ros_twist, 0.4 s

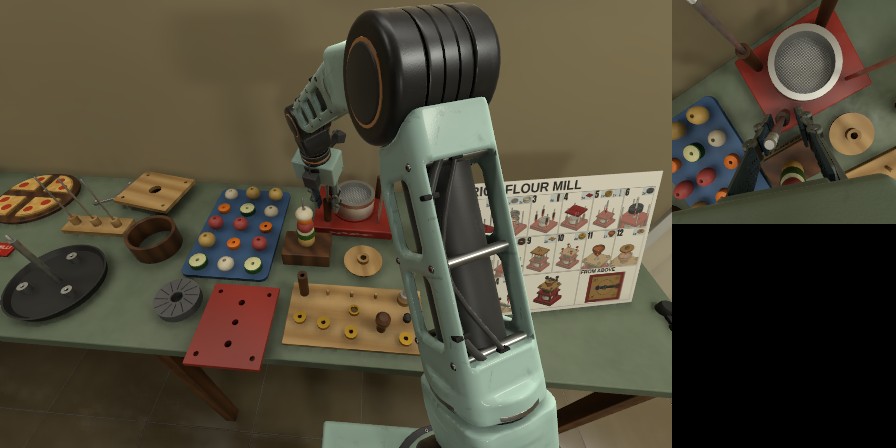R 592 206 99, 25 -8 -97, -30 -96 0, 38. Base. Head 4 46. Camera 0 141 637, 69 5 -72, 7 -100 0

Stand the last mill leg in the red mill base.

twist: {linear: {x: 0.005, y: -0.001, z: 0.013}, angular: {x: 0.00, y: 0.00, z: 0.00}}
gripper: {position: 0.038}
cmd_vel: {linear: {x: 0.000, y: 0.000}, angular: {z: 0.000}}
head: {pan: 0.00, tilt: 0.00}
